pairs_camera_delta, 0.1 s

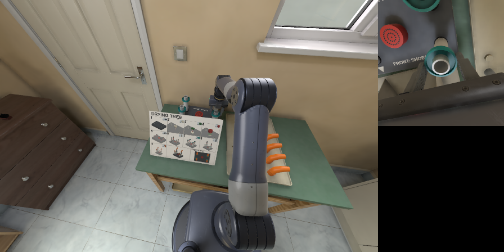R 177 -87 827, 0 63 77, 99 13 -10, 57. Base. Head 10 51. Camera 769, 0 -63 -77

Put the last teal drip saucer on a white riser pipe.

position x=+0 y=+5 z=+5 rotation rx=+0.1 ry=+0.0 rz=+0.0 grip=-9 | base forward=+0 left=+0 turn_left=+0.0
